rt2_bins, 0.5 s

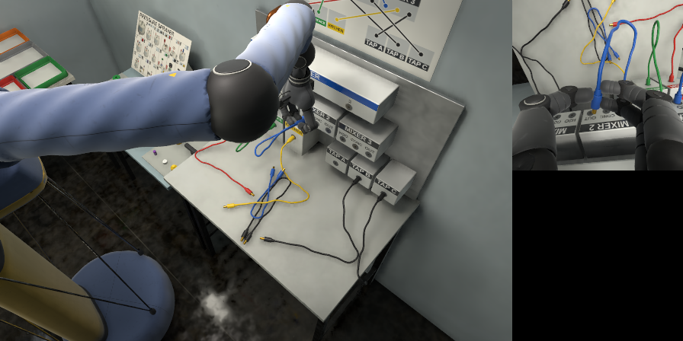R 833 -406 1117, 1 0 -100, 12 99 0, 8, tips 0 -17 158, 15 13 160, -15 14 160. Base. Camera 254 -969 1961, 35 49 -80, 76 -64 -6

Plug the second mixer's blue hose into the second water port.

0 151 166 159 127 120 172 255 128 128 128 128 128 128 128 128 128 128 128 128
